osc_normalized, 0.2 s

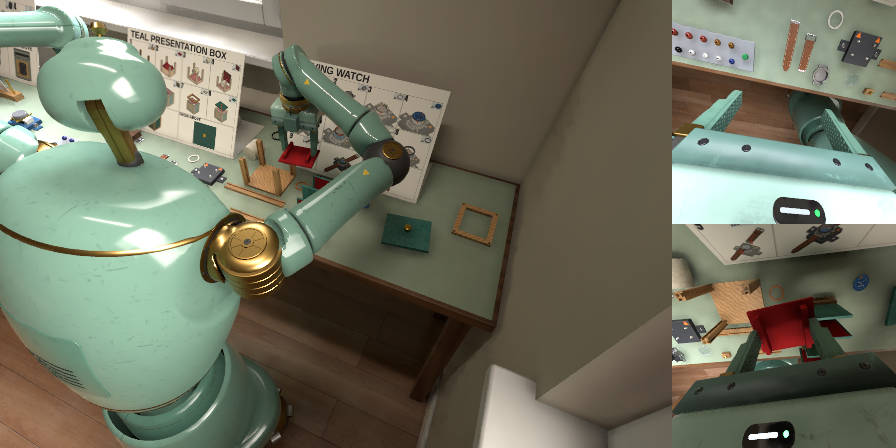R 536 -107 158, 0 -1 -100, 15 -99 1, 67. L 377 348 209, 0 0 -100, 0 -100 0, 110. Base. Camera -121 -505 749, 60 26 -76, 42 -91 2

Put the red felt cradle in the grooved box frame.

[0.029, 0.296, -0.001, -0.003, -0.002, -0.129, -0.03, 0.000, 0.000, 0.000, 0.000, 0.000, 0.000, -1.00, 0.000, 0.000, 0.000]
